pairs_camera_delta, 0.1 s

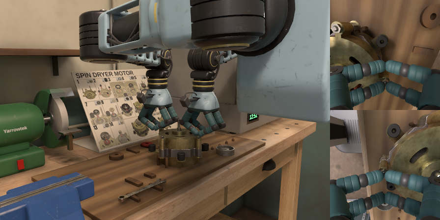R 104 78 830, 0 98 19, -74 -12 66, 1, tips 19 -9 108, 19 8 109, -19 6 108, -19 -6 108. L -21 66 897, 1 98 18, -83 -9 55, 0, tips 19 7 109, 19 -6 109, -19 -8 109, -19 9 109. Base. Camera 318, 0 -98 -18

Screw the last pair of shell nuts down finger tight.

R: position x=+6 y=+2 z=-10 rotation rx=+0.0 ry=+34.4 rz=+6.2 grip=-1 thumb thumb_x=+0 thumb_y=+5 thumb_z=-2 index index_x=+0 index_y=-7 index_z=-5 middle middle_x=+0 middle_y=-5 middle_z=-3 ring ring_x=+0 ring_y=+6 ring_z=-3 | L: position x=-6 y=-1 z=+9 rotation rx=+0.3 ry=+34.7 rz=+6.3 thumb thumb_x=+0 thumb_y=-2 thumb_z=+0 index index_x=+0 index_y=+2 index_z=-1 middle middle_x=+0 middle_y=+2 middle_z=-2 ring ring_x=+0 ring_y=-3 ring_z=-1
